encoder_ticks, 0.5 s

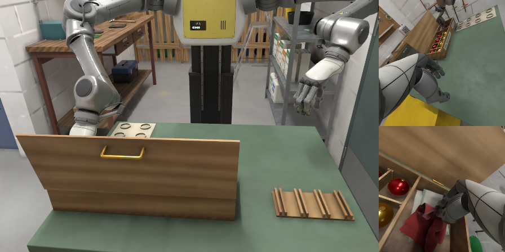R joints 76 46 -104 73 50 -39 85, 823 -281 55, 0 0 -100, 98 -20 0, 0, tips 16 38 134, 25 53 135, 6 54 137, -12 52 132. L joints 52 86 -64 122 88 -38 -5, 567 326 163, 0 0 -100, -62 78 0, 50, tips 13 -18 134, 25 -84 135, 6 -84 135, -11 -84 131. Torso joints 788. Base. Camera 1416 73 539, -88 -12 -47, -11 99 -3
2912,2569,863,2875,2619,1599,3019,0,16,38,134,25,53,135,6,54,137,-12,52,132,2636,3028,1321,3436,3046,1616,1995,50,13,-18,134,25,-84,135,6,-84,135,-11,-84,131,788,0,0,2048

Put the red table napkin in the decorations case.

2913,2580,864,2898,2613,1586,3026,39,14,23,134,25,79,135,6,78,135,-12,76,132,2636,3028,1321,3436,3046,1616,1995,50,13,-18,134,24,-84,135,6,-84,136,-11,-85,131,788,0,0,2048
